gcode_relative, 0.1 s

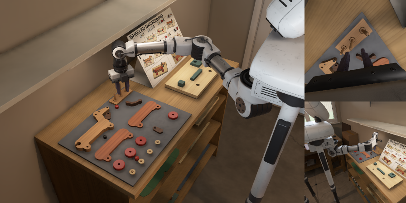R 840 18 72, 0 0 -100, -51 -86 0, 34. Base. Camera 88 900 956, 42 -64 -64, -84 -54 -1

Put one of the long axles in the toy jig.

G91 G1 X5.2 Y-3.1 Z-2.7
